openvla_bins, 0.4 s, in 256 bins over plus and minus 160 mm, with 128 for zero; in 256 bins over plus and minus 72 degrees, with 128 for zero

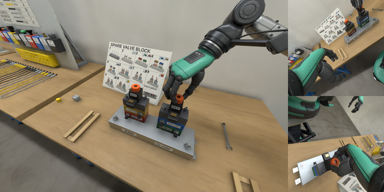R 111 4 316, -2 76 65, -96 16 -22, 23, tips 15 29 123, 23 67 124, 6 68 124, -10 40 63, -21 39 57. L -350 59 111, -2 77 64, -40 58 -71, 55, tips 15 -12 124, 24 -81 125, 6 -82 126, -9 -40 66, -22 -39 59. Base. Camera 428, 2 -76 -65

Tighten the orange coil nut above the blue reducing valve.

126 129 127 126 191 181 22 128 129 128 128 126 128 128 126 128 128 128 125 128 128 126 128 128 128 128 128 128 145 128 128 128 128 128 128 128 128 128 128 128 128 128 128 128 128 128 128
